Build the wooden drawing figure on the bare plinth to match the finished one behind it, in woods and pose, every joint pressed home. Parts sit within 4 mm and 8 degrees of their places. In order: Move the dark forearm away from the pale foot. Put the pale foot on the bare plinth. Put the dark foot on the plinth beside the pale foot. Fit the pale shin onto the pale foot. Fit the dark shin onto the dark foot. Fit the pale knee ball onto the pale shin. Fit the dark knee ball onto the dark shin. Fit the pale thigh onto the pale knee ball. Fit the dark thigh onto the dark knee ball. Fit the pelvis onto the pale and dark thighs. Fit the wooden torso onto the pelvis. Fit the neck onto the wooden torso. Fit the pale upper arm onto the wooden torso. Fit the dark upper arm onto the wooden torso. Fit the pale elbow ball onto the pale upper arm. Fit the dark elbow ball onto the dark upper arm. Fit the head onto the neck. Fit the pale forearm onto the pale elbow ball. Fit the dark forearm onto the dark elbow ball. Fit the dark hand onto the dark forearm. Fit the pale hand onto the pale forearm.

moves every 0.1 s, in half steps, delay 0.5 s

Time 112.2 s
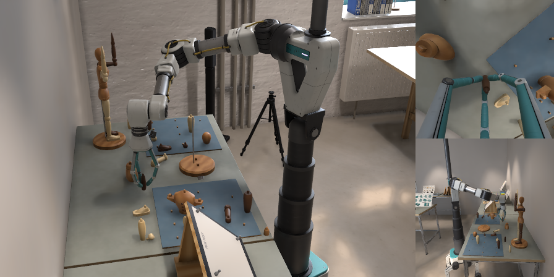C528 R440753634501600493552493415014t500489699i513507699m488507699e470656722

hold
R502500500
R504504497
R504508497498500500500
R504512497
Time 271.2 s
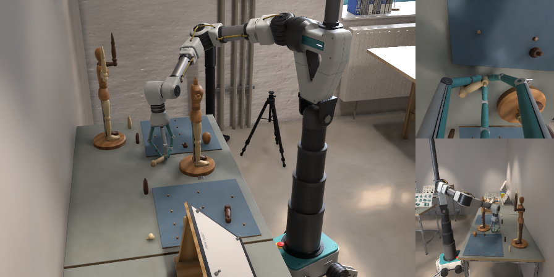C528 R454761698510599486597487477016t500485699i513507699m487508700e497653777

R502470500
R504442499500502500500
R504406497500510500500
R507384494502522500500
R506366491506538501500t500507498i491494497m510493496
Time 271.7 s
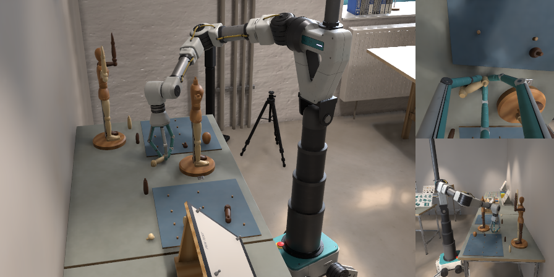C528 R454761698510599486597487477016t500486699i512508699m487508700e497653777

R511362482508554500500e500458512
R515360472510566500500t500508498i490494496m512492495e497456505
R519364461508574500500t500509497i488493495m513491494e490462490
R523368450508580500500t500510497i487492495m514491494e486462482
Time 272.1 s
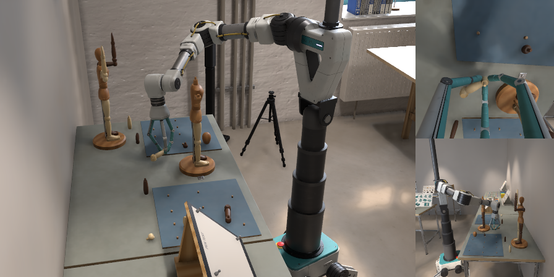C528 R454748697509599486595487472016t500486699i512508699m487508700e498649780

R527372441506582501500
R533378430507584503500i487493495m514491494
R537384423505586503500
R544392414503588505500
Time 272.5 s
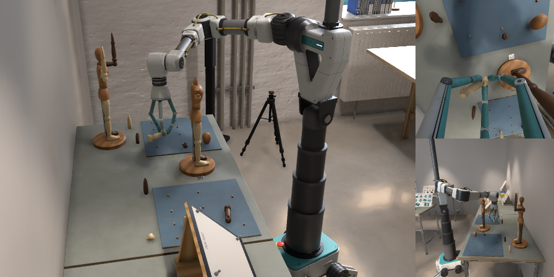C528 R455725694504599488579490440016t500485699i512507699m487508700e498642782

R549398410501588506500
R556406405499588506500
R564412403497588507500e473454408
R572418404497586507500
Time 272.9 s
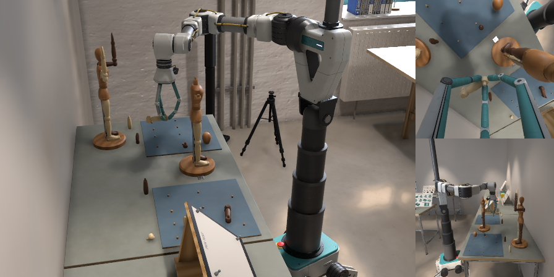C528 R459706684498600491547493412016t500486699i512507699m488508700e495637777

R581422408495582507500
R591426418493578507500
R601432433493574507500e498436421
R602442461493566507500m513490494e506426450
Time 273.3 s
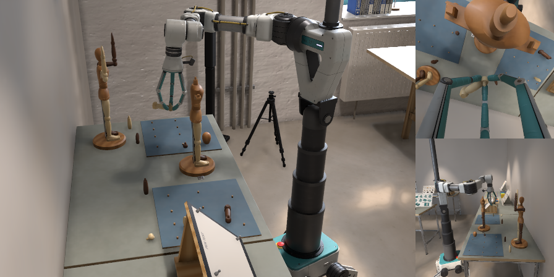C528 R467688667490599496490495401016t500486699i512507699m488508699e488630759

R596456489493554507500e510434471
R571482508495538505500
R546502515496524501500t500509497i490494496m511491495
R522510510t500507498i492496497m509492496
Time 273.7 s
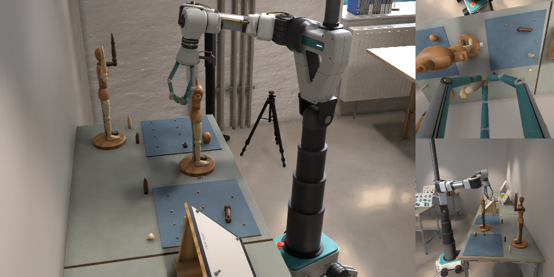C528 R481675652484599499446490416016t500486699i512507699m488508699e485620742

hold
hold
Ri492495497m510493496
R504498499
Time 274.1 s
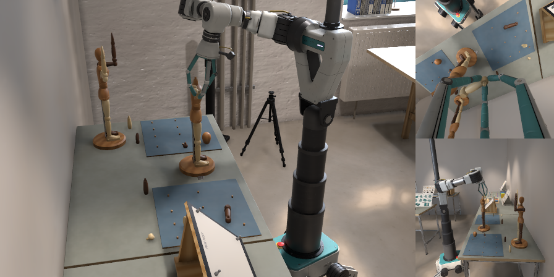C528 R494670651480598501428486432016t500485699i512507699m487507699e486612738

hold
R502500500504502499500
R501504496509506494500
R501504494511506492500
hold
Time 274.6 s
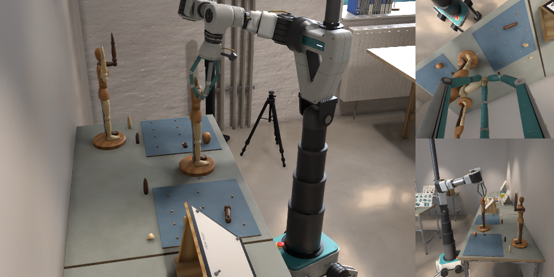C528 R495671652481598501425486435016t500485699i512507699m487507699e486612739

R502500498504502497500
hold
hold
hold
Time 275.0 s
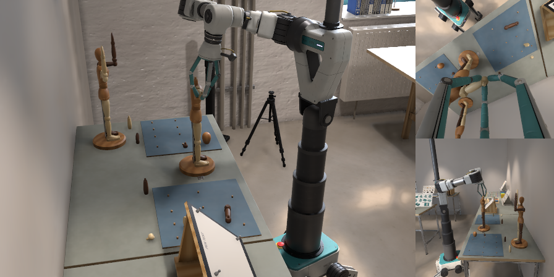C528 R495672652482598503424488436016t500485699i512507699m487507699e486612738

hold
R504498499500502500500
R502500500502502498500
R502502500
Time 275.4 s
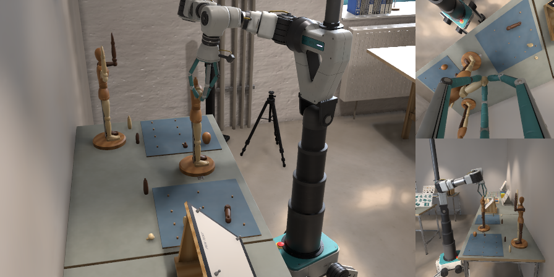C528 R495672652485599506423492437016t500485699i512507699m487507699e486612736

R502504500
R504506499
R504506499
R504504501
R502502502
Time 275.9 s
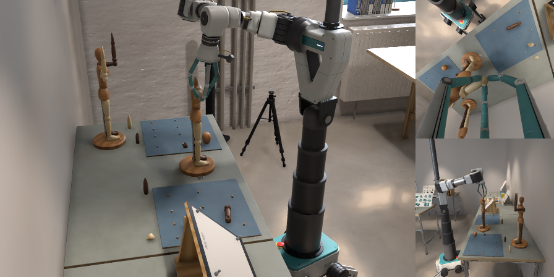C528 R495673652486599507422493438016t500485699i512507699m487507699e486612736

hold
R502500500
R504500497
Rt500509497i491494497m511491495
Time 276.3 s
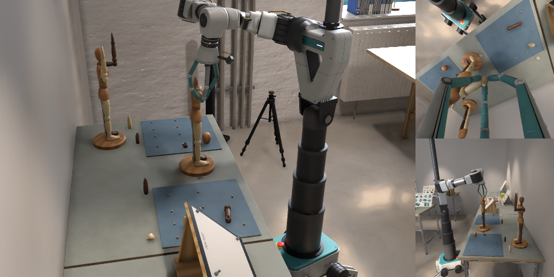C528 R495674652486599507422494438016t500485699i512507699m487507699e486613735

R505500497t500508498i493495498m510492496
R506500499
Ri492495497
R505498503
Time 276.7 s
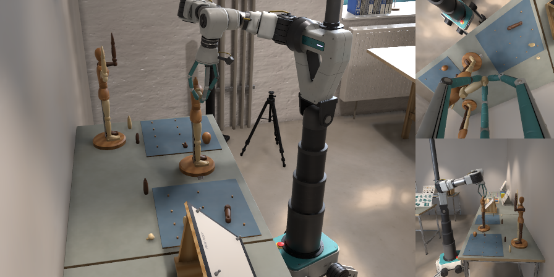C528 R495674652486599507422494438016t500485699i512507699m487508699e486613736

hold
R502498502
R502500500
R502502500t500509497i489494496m511490495
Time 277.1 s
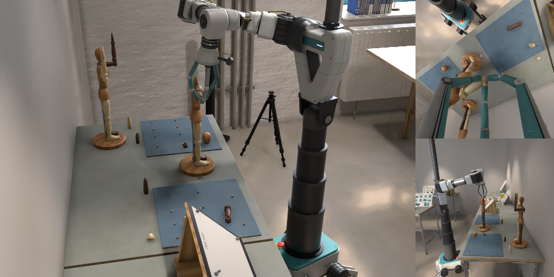C528 R495675652486599507422494438016t500485700i512507700m487507699e486613735

R502504500t500510496i488493495m512489494
Rt500511496i487492495m513489494
R504502499t500509497i489493496m511490495
Rt500507498i492495497m508491496
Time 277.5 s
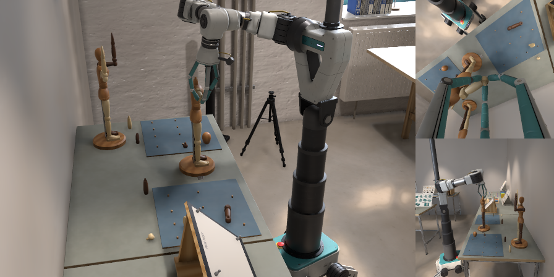C528 R495675652486599507422494438016t500485699i513507700m488508699e486613736

hold
hold
R504492499
R502484502498500500500
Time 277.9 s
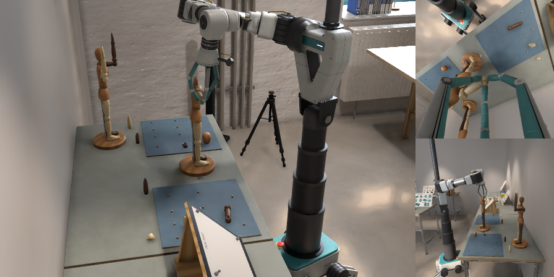C528 R495676652486599507422494438016t500486699i512507700m488508699e486614736

R502482502492502500500
R503484504487502498500
R503488505483502497500
R503490505481502498500
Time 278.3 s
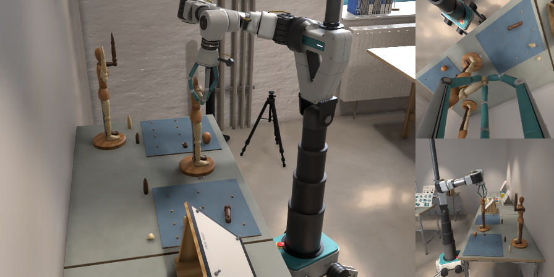C528 R495676652486599507422494438016t500485699i512507700m487508699e486614735

hold
hold
R504496497498500498500
hold
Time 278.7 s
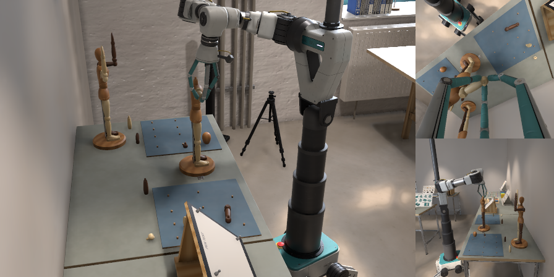C528 R495673652487599501422490439016t500485699i512507699m487507699e486614740

hold
hold
R504498497508498500500
R503500495515498501500
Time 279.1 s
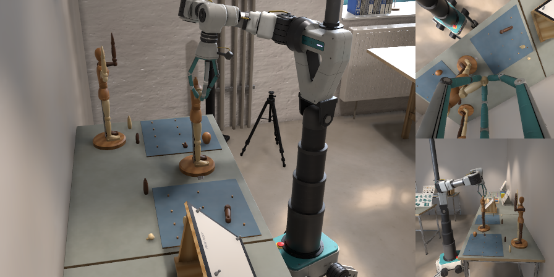C528 R495673652488599495421487440016t500485699i512507699m487507699e486615744

R503500493515498501500
hold
hold
hold
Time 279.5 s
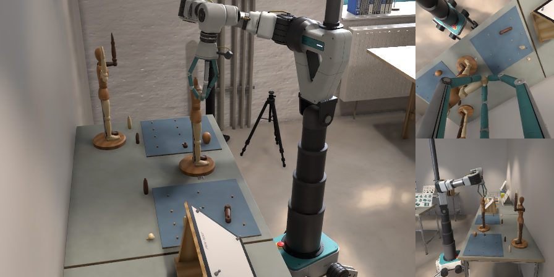C528 R495673652488599495421488440016t500485699i512507699m487507699e486615744

hold
hold
Ri492494497m509493497
R502498500502498500500
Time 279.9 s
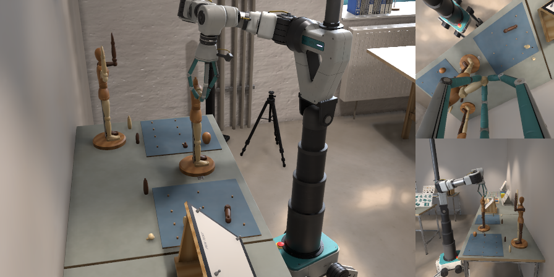C528 R495673652488599502422492438016t500485699i512507699m487507699e486614739

R502500500504498499500
hold
R504502497
R504504499
R504506501
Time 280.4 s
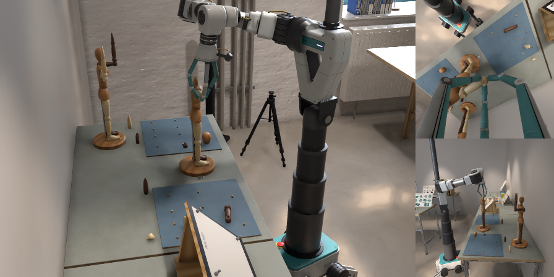C528 R495673652488599502422492438016t500485699i512507699m487507699e486614739

R502504502
hold
R502500500
R502500500
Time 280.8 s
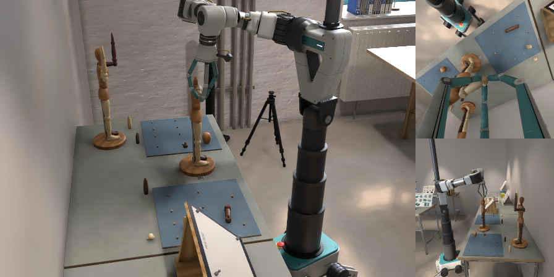C528 R495673652489599504422493437016t500485699i512507699m487507699e486614738

R504500497t500509498i491493496m511491496
Rt500508498i492494497m509492497
R506500499
Rm509493496
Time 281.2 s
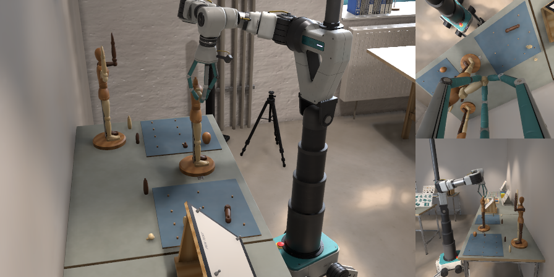C528 R495674652488599504422493437016t500485699i512507699m487507699e486615738

R506500501
R504500501
R502500502
hold
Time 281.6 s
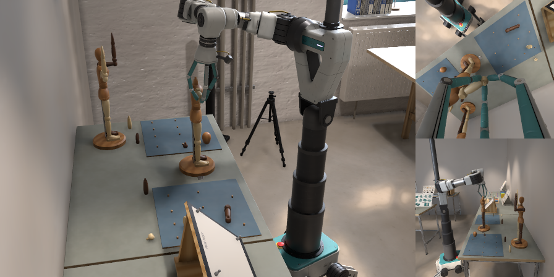C528 R495675652488599504422493437016t500485699i512507699m487507699e486615738

R502500500
R502502500
R504504499t500510497i490494496m509491496
Rt500508497i491495496m508492497
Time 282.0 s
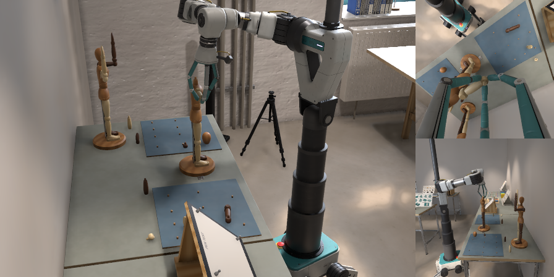C528 R495675652488599504422493437016t500485699i513507700m488507699e485615738

hold
hold
hold
R502492500
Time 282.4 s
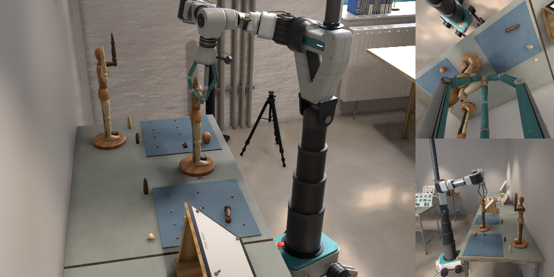C528 R495675652488599504422493437016t500485699i513507700m488507699e485615738

R502486500498500500500
R502484502492502500500
R503486504485502499500
R503490505482502500500e504506550
R503492505482502500500
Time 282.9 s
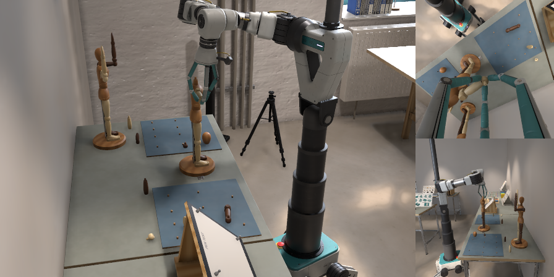C528 R495676652488599504422493437016t500485699i513507699m488507699e485615738

hold
R502494502494502499500
hold
R504498499
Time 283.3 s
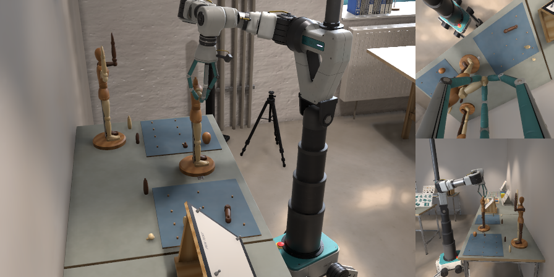C528 R495674652489599500422491438016t500485699i512507699m487507699e486615741

hold
hold
hold
hold
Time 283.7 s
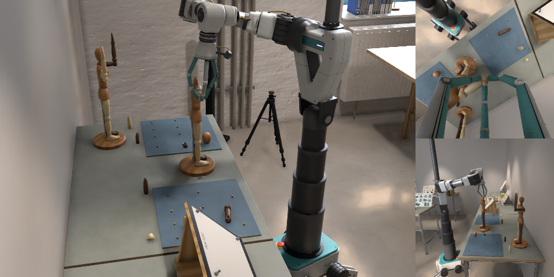C528 R494673652489599492421486440016t500485699i512507699m487507699e486616747

R504500499
hold
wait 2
R504498497507500503500
R505496495511498504500
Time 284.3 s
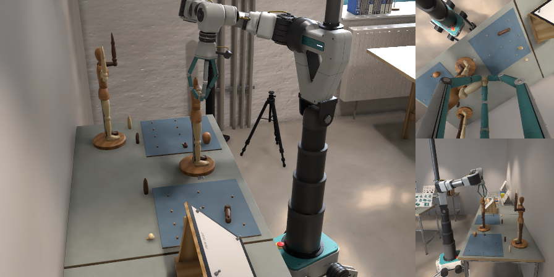C528 R495673652489599492421486440016t500485699i512507699m487507699e486616747

R505496493515498505500
R504494491517498505500
Ri493494497
R505496497507500503500
hold
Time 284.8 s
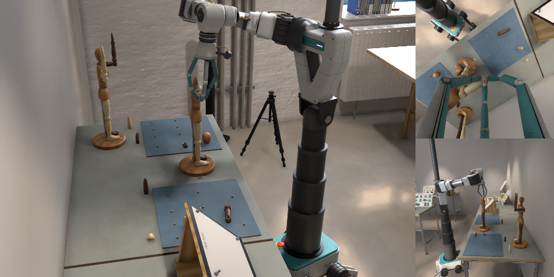C528 R495673652489599493421487440016t500485699i512507699m487507699e486616746

R504498501
hold
hold
hold
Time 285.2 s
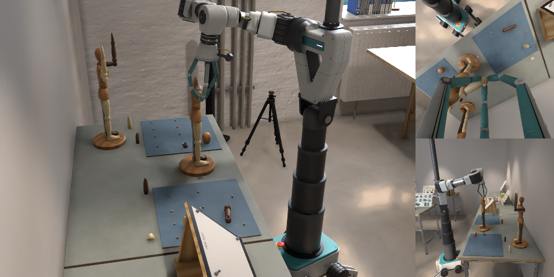C528 R495673652487599501422490438016t500485699i512507699m487507699e486613739

R504500499502500502500
R504502499
hold
R504504499
R502506500
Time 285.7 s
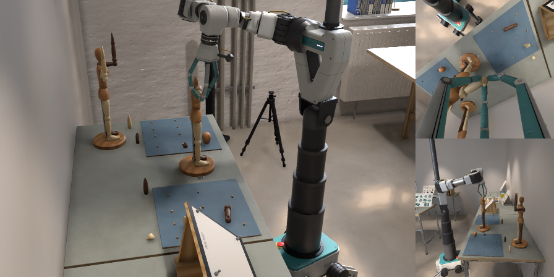C528 R495673652486599502422490438016t500485699i512507699m487507699e486613739

R502506502
R502504502
hold
R502500500
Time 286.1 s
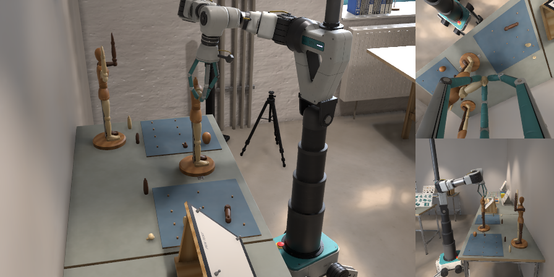C528 R495673652486599503422491438016t500485699i512507699m487507699e486613738

R502500498m510491496
Rt499510498i490493496m511490495
R504500497t500508498i493494497m509492496
R506498499
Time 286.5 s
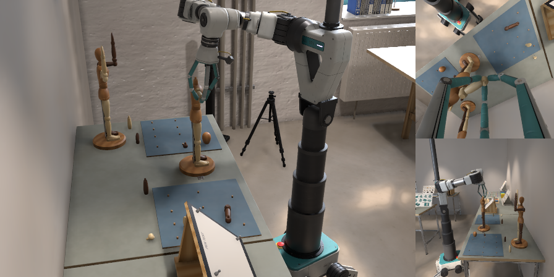C528 R495675652486599503422491438016t500485699i512507699m487507699e486614738

hold
R506498501
R504500501
R502500502
